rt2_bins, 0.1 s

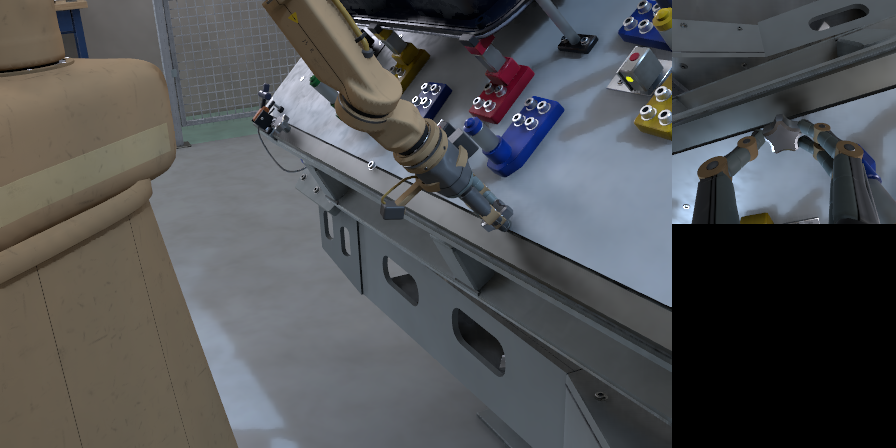R 326 -437 752, 53 -45 -72, 78 60 20, 31, tips 0 -25 121, 10 20 123, -10 21 123. Camera -496 -622 1061, 84 40 -35, 41 -91 -8

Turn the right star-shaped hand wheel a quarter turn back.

0 128 128 128 123 130 133 217 128 128 128 128 128 128 128 128 128
